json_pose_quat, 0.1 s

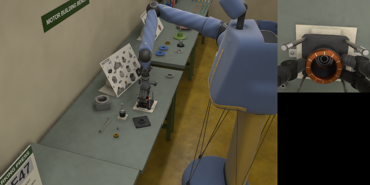R 610 -76 66, 0 -3 -100, 19 98 -3, 59, tips 0 -42 171, 15 39 169, -15 39 169. Base. Camera 417 1676 1319, 11 -82 -56, -99 -14 0
{"arm": {"position": [0.610, -0.076, 0.066], "rotation": [0.001, 0.098, 0.995, -0.017], "gripper": 0.059, "thumb": [0.000, -0.042, 0.171], "index": [0.015, 0.039, 0.169], "middle": [-0.015, 0.039, 0.169]}, "base": [0.000, 0.000, 0.000]}

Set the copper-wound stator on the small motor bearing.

{"arm": {"position": [0.610, -0.076, 0.064], "gripper": 0.044, "thumb": [0.000, -0.030, 0.167], "index": [0.015, 0.030, 0.167], "middle": [-0.015, 0.031, 0.167]}}
